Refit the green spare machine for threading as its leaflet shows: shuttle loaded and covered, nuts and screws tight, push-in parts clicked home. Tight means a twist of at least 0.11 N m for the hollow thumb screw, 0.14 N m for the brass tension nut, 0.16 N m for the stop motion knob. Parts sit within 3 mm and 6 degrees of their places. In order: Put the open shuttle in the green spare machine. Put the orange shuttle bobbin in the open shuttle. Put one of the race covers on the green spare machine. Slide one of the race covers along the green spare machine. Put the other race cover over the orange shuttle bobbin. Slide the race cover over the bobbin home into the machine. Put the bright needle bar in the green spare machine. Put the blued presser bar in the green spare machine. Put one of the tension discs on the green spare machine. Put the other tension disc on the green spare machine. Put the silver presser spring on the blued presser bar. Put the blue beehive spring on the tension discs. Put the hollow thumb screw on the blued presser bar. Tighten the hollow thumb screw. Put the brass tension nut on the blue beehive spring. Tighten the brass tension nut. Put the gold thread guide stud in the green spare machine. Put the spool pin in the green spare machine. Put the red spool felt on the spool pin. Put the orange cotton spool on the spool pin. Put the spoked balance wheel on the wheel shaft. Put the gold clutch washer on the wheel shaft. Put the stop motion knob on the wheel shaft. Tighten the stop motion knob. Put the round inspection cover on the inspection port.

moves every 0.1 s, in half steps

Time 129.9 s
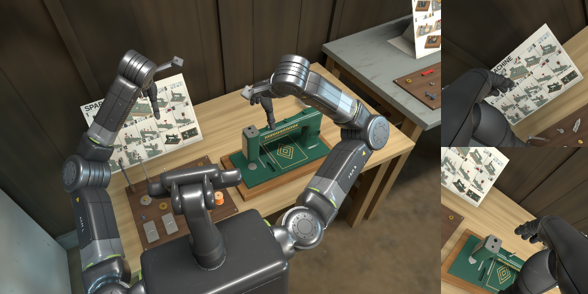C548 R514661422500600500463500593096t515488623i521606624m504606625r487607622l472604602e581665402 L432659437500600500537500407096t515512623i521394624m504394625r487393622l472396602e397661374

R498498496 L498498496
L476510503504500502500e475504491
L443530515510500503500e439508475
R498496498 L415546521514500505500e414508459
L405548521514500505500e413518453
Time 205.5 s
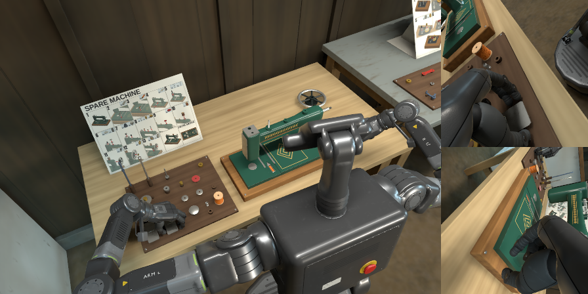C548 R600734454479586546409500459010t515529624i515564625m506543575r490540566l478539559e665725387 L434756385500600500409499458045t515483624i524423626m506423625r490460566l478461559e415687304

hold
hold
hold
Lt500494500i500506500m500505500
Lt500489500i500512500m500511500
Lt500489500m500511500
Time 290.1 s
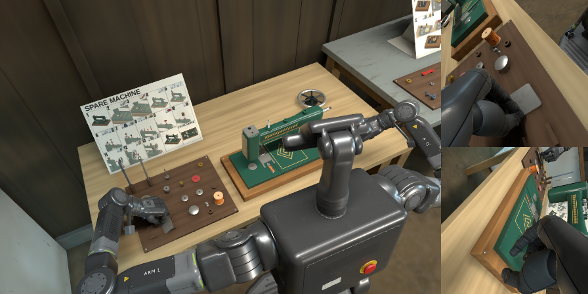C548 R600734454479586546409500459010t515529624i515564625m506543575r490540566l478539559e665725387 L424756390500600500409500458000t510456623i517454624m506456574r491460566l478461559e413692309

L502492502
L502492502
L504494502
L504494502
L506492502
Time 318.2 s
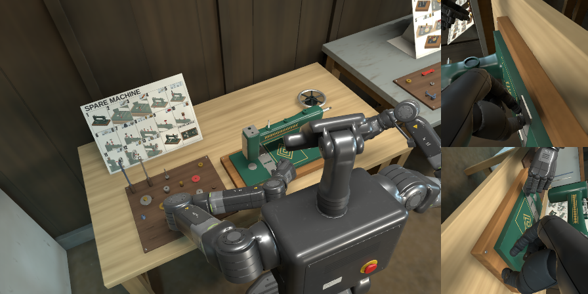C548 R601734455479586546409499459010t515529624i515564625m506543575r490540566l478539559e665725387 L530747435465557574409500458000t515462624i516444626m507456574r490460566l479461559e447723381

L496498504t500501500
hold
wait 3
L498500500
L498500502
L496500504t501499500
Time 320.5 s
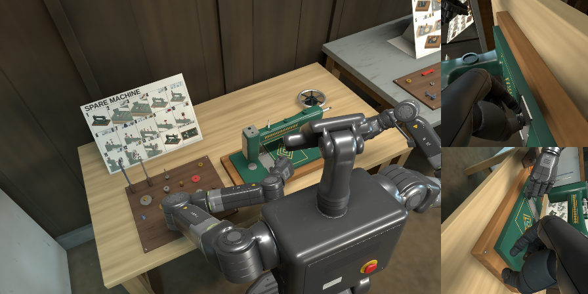C548 R601734455479586546409499459010t515529624i515564625m506543575r490540566l478539559e665725387 L529747439465557574409500458000t515462624i516444625m507456574r490460566l479461559e446722381

L496500504
L496500504
hold
L496500502
L496500504
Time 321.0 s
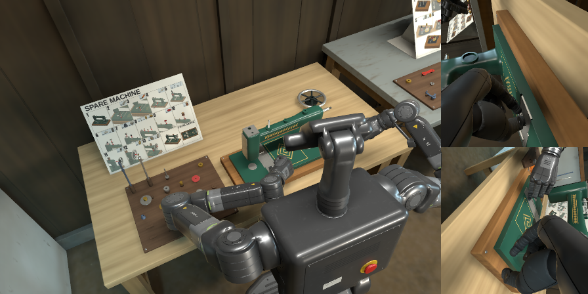C548 R601734455479586546409499459010t515529624i515564625m506543575r490540566l478539559e665725387 L528747439465557574409500458000t515462624i516444625m507456574r490460566l479461559e445722381

L496500504
L496500504
hold
L496500504
Lt500500501
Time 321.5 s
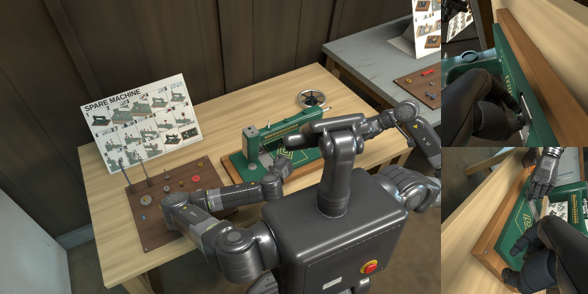C548 R601734455479586546409499459010t515529624i515564625m506543575r490540566l478539559e665725387 L528747440465557574409500458000t515462624i516444625m507456574r490460566l479461559e445722381

L496500502
L498498500i499499500
L498500500t501501500
hold
Li500501500
Li500501500
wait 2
L498494496
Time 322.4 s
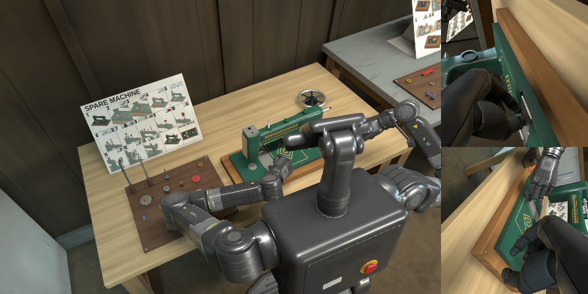C548 R601734455479586546409499459010t515529624i515564625m506543575r490540566l478539559e665725387 L528747440465557574409500458000t515462625i516444626m507456574r490460566l479461559e445722381

L499484490
L497478486492500496500t500506500i499494500
L489480481479500489500t500511500i499489500
L481482479471500486500
L479484479467500484500
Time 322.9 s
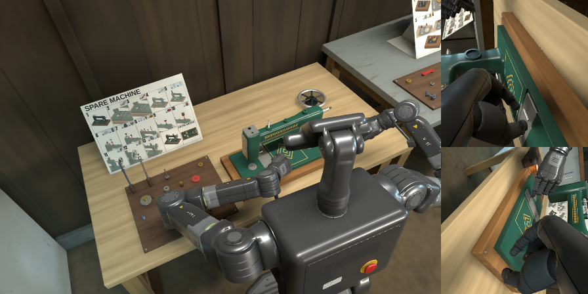C548 R601734455479586546409499459010t515529624i515564625m506543575r490540566l478539559e665725387 L526743437469568567409500458010t515471625i515435626m507456574r490460566l479461559e442718380

L479482479467502484500
L481484479467502484500
L479484477467500484500
L477486477465500484500
L465484476469498486500
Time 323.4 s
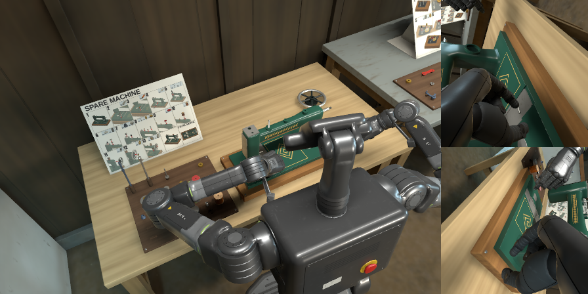C548 R601734455479586546409499459010t515529624i515564625m506543575r490540566l478539559e665725387 L521741430481588543409501458013t516473625i515433626m507456574r490460566l479461559e434711377

L448484473473498487500
R490498497502498502500 L436484469477498489500e449466445
R476500493502496506500 L432484468477496489500
R466500492504496508500 L432484468477496489500
R464498492504494508500 L432486472477496489500
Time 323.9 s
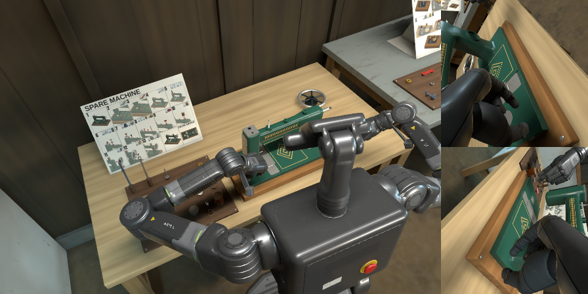C548 R597734454475585546410497457010t515529624i515564625m506543575r490540566l478539559e664726387 L508737423489596525410501456013t516473625i515433626m507456574r490460566l479461559e422703363

R462496492504494508500 L431490478481490489500
R462496494502494508500 L427494486485482491500
R464496496504496508500 L425496490488476493500
R464496494504494508500 L425496492490472493500
R464496494505494510500 L425496492490472493500
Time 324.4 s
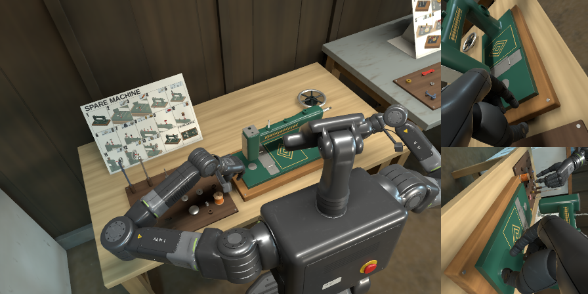C548 R587733453467581548413493452010t515529624i515564625m506543575r490540566l478539559e662728389 L488736418495599509419502442013t516473625i515433626m507456574r490460566l479461559e415699346

R464496494505494510500 L425496492490472493500
R464498494504494508500 L426496494492472494500
R464498492504494508500 L424498494492472494500
R466498492504494508500 L424502498492472494500
R466500492505494510500 L424508506496470496500
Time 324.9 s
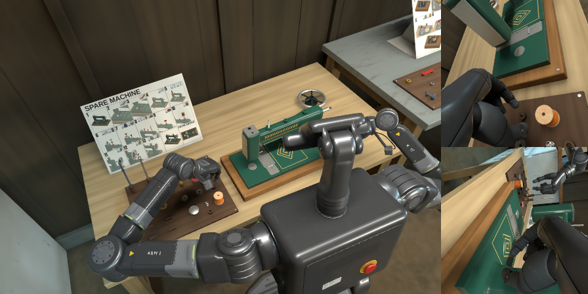C548 R577733451458577549416488447010t515529624i515564625m506543575r490540566l478539559e659731391 L468735416500600501436501423013t516473625i515433626m507456574r490460566l479461559e412696331

R466500494503494510500 L425510512500468500500
R466500494502494508500 L423510512500466502500
R464498494504494508500 L423510514500466502500
R462498494504494508500 L423508514500468500500
R462498494505496510500 L421508516500468500500
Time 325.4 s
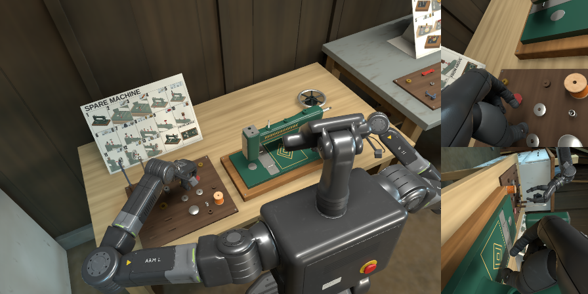C548 R567733450450572549420484442010t515529624i515564625m506543575r490540566l478539559e656734393 L448738420501600500461501408013t516473625i515433626m507456574r490460566l479461559e412694324

R464498496505496510500e476522507 L421510516500468500500e499490488
R474500497502496506500 L443510511500476502500
L472504504500488502500
L496500500
hold
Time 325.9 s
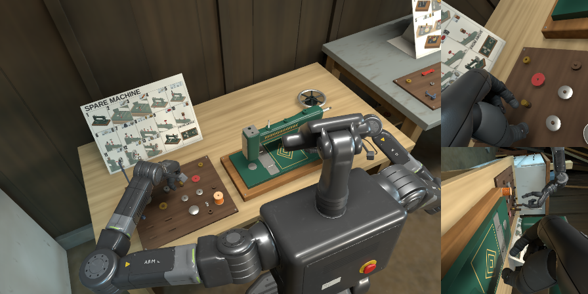C548 R562733449446569549422482440010t515529624i515564625m506543575r490540566l478539559e652737394 L436740422500600500477500403013t516473625i515433626m507456574r490460566l479461559e412693322

hold
hold
hold
L504498502
hold
hold
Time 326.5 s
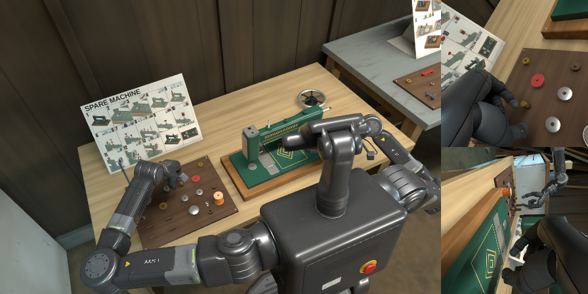C548 R562733449446569549422482440010t515529624i515564625m506543575r490540566l478539559e652737394 L437740422500600500477500403013t516473625i515433626m507456574r490460566l479461559e412693323

hold
hold
R502490498502500502500e508486498 L502488498e502498496
R502476496e514466497 L502476498502500500500e504492496
R502462496e518446499 L502462498e506480496
R502454498e516436501 L500452498e508474498
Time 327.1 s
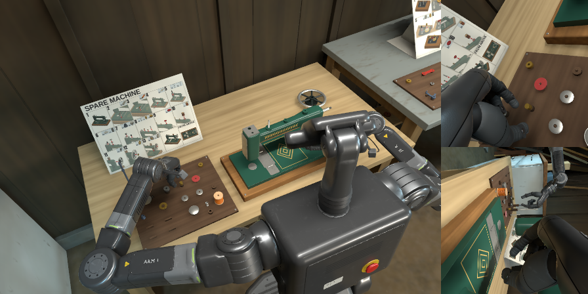C548 R562727449446568550422482440010t515529624i515564625m506543575r490540566l478539559e655731394 L437734422500600501477501403013t516473625i515433626m507456574r490460566l479461559e412691322

R502446500e516430505 L500444500e508470500
R500446500e514432503 L500446500e508468502
R500450500e510436501 L500450500e506464500
R500454500e508442500 L500456500e506464500
R500456500e508444500 L500456500e506466500
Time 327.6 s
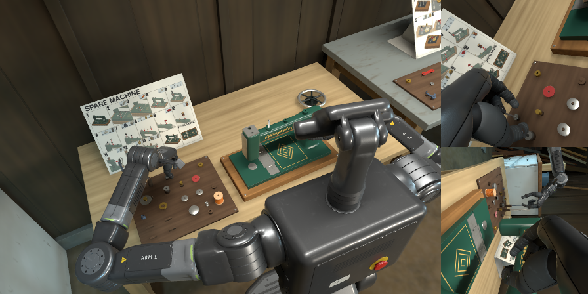C548 R562714448446568550422482440010t515529624i515564625m506543575r490540566l478539559e658714395 L437721422500600501477501403013t516473625i515433626m507456574r490460566l479461559e414682322

R500460500e506448498 L500460500e506468500
R500458500e506446498 L500458502e506466500
R502458500e506446500 L502460500e506466502
R502458500e506446502 L500456500e506466500
R500458500e506446502 L500458500e506468500
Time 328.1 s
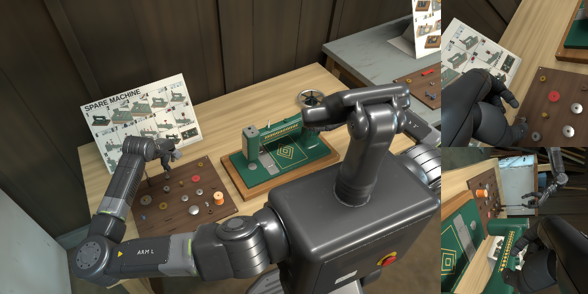C548 R562704448446568550422482440010t515529624i515564625m506543575r490540566l478539559e660700395 L437711422500600501477501403013t516473625i515433626m507456574r490460566l479461559e416674322

R500460500e506446502 L500460500e506466502
R500460500e506446502 L500460500e504468502
R500464500e506450502 L500464500e504470502
R500462502e506448502 L500464500e504472502
R500464500e508444502 L500464500e506472502
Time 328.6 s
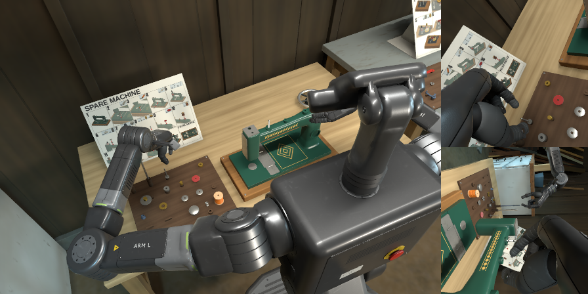C548 R562694449446568550422482440010t515529624i515564625m506543575r490540566l478539559e662687395 L437701422500600501477501403013t516473625i515433626m507456574r490460566l479461559e417666322

R500468500e508444500 L500468500e506474502
R500480500e508450500 L502478500e506482502
R502490500e508466502 L500490500e504496502
L500498500
L502500500498500500500
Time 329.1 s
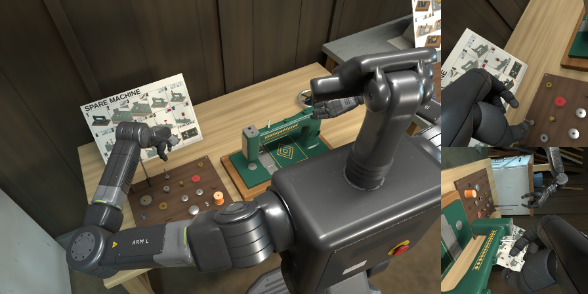C548 R562691449446568550422481440010t515529624i515564625m506543575r490540566l478539559e664677395 L437698422500600501477501403013t516473625i515433626m507456574r490460566l479461559e418663322

R500494500500500500500
R500496500
L492498500t500501500i500498500
L465504512
L437508523
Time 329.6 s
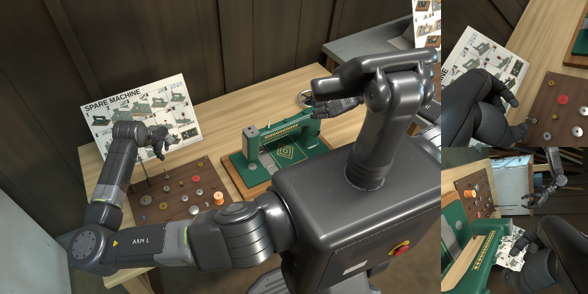C548 R562690449446568550422482440010t515529624i515564625m506543575r490540566l478539559e664677395 L432699424500600500477500403015t515474625i515432626m507456574r490460566l479461559e418663323

L428512530
L428510530
L426512530
L430512530
L445522523
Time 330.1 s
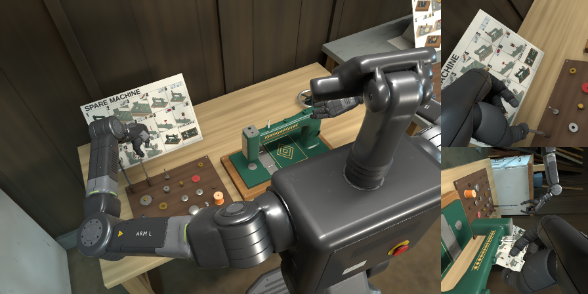C548 R562690449446568550422482440010t515529624i515564625m506543575r490540566l478539559e664677395 L414702432501600500477500403015t515474625i515432626m507456574r490460566l479461559e420665332

L461530516
L469534512
L473530512
L484516507
L496504502
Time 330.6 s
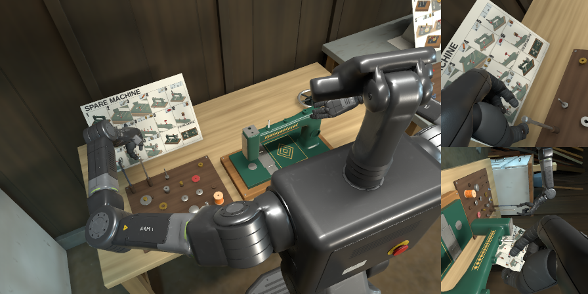C548 R562690449446568549422482440010t515529624i515564625m506543575r490540566l478539559e664677395 L407710435500600500477500403015t515474625i515432626m507456574r490460566l479461559e422667337

L502498498500500500500
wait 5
L500496498
hold
hold
hold
L498504500
L496512498
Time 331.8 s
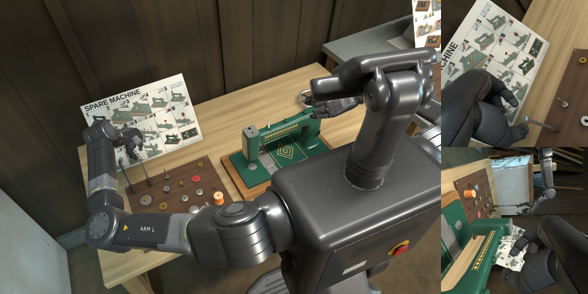C548 R562690449446568549422482440010t515529624i515564625m506543575r490540566l478539559e664677395 L407710434500600500477500403015t515474625i515432626m507456574r490460566l479461559e422667337

L498518498
L500518498
L500518500
L500516500
hold
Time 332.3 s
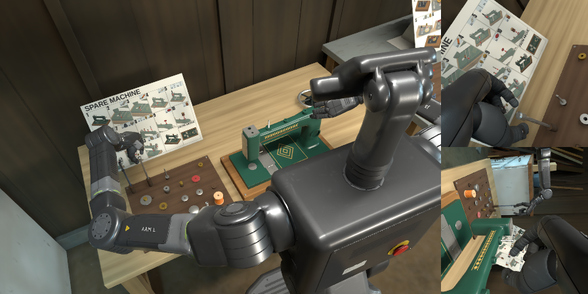C548 R562690449446568549422482440010t515529624i515564625m506543575r490540566l478539559e664677395 L406715434500600500477500403015t515474625i515432626m507456574r490460566l479461559e423669338

L502502498
hold
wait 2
Lt500494500i500506500
hold
Lt499494500i500506500
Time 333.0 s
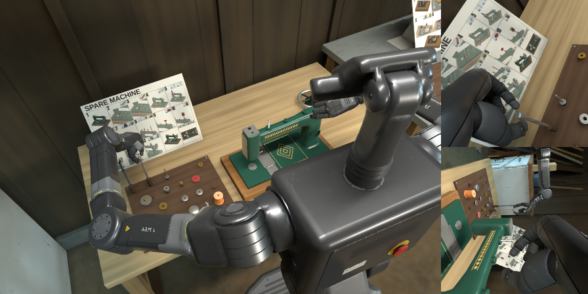C548 R562690449446568549422482440010t515529624i515564625m506543575r490540566l478539559e664677395 L406715434500600500477500403008t515469625i515436626m507456574r490460566l479461559e423669338

Lt500495500i501506500
Lt500495500i501506500
Lt500495500i501506500
Lt500495500i501506500
Lt500496498i500505498r500500499
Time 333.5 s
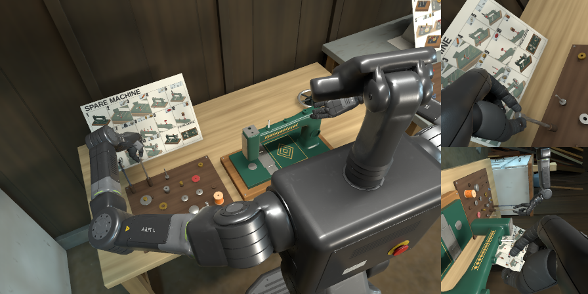C548 R562690449446568549422482440010t515529624i515564625m506543575r490540566l478539559e664677395 L406715434500600500477500403001t515465625i516442627m507456574r490460566l479461559e423669338

Lt501492496i501509496m500500497r500500497l500499498
Lt501488495i502512495l501500497
Li502511496m500500497r500500497l501500497
Lm500500497r500500497l501499498
Lm500500497r500500497l500500498
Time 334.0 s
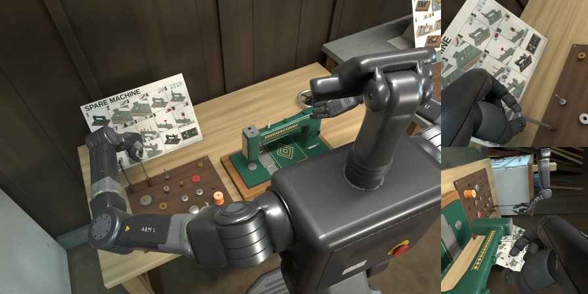C548 R562690449446568549422482440010t515529624i515564625m506543575r490540566l478539559e664677395 L406715434500600500477500403000t515465624i516443625m507456571r490460563l479461556e423669338

Lm500500497r500500497l500500498
hold
Lm500500497r500499497l500499498
hold
L500494498
L500486498m500500497r500499498l500499498
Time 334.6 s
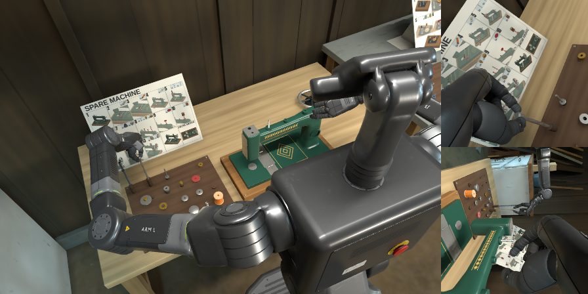C548 R562690449446568549422482440010t515529624i515564625m506543575r490540566l478539559e664677395 L406715434500600500477500403000t515465624i516443625m507456566r490459558l479460553e423669338

L500478500
L500478500
L500474498m500499498r499499499l500499499
L500466498
L500460498
